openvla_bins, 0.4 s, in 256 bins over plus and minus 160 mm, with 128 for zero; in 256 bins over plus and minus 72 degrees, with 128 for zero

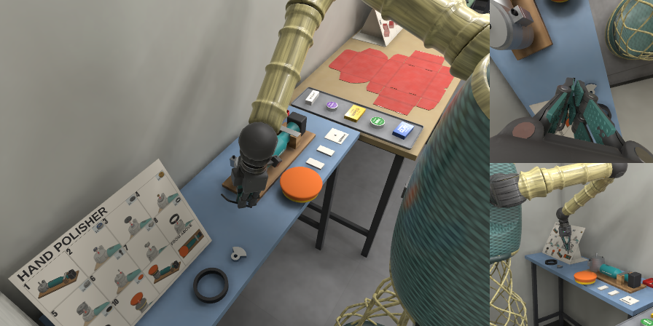R 5 100 983, -11 64 76, 27 75 -60, 4. Base. Camera 929, -4 -71 -71

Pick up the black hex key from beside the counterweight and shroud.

144 95 149 122 117 150 0 128 128 128
